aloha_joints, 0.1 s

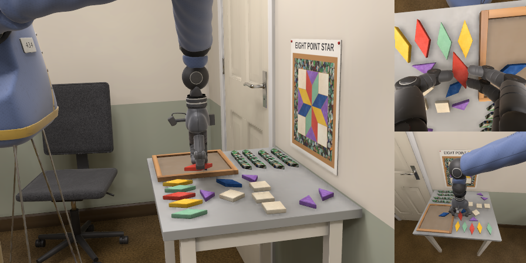R joints 101 27 -117 120 -66 -2 92, 615 -76 60, 1 -1 -100, 4 100 -1, 27, tips 0 -25 159, 15 24 161, -15 24 160. Torso joints 705. Base. Camera 536 -1298 446, 6 97 -22, 100 -7 -4
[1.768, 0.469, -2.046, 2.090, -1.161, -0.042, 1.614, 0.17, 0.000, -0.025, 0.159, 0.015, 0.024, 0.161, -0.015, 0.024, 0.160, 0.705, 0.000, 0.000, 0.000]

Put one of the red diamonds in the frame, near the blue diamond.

[1.754, 0.353, -2.016, 2.082, -1.153, -0.038, 1.664, 0.08, 0.000, -0.020, 0.157, 0.015, 0.019, 0.159, -0.015, 0.020, 0.159, 0.704, 0.000, 0.000, 0.000]
